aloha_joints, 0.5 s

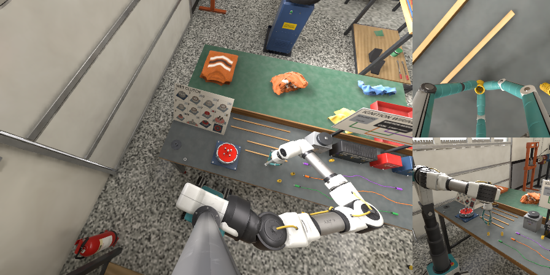R joints 75 64 -98 105 -103 71 21, 430 -280 34, 0 0 -100, -92 -39 0, 12, tips 0 -15 199, 9 6 199, -11 6 199. Torso joints 475. Base. Camera 29 13 1115, 34 16 -93, 41 -91 -1
[1.313, 1.111, -1.712, 1.838, -1.798, 1.245, 0.372, 0.07, 0.000, -0.015, 0.199, 0.009, 0.006, 0.199, -0.011, 0.006, 0.199, 0.475, 0.000, 0.000, 0.000]

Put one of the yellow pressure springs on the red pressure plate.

[1.397, 1.015, -1.697, 1.973, -1.774, 1.359, 0.586, 0.00, 0.000, -0.001, 0.194, -0.005, -0.005, 0.192, 0.004, -0.005, 0.192, 0.475, 0.000, 0.000, 0.000]
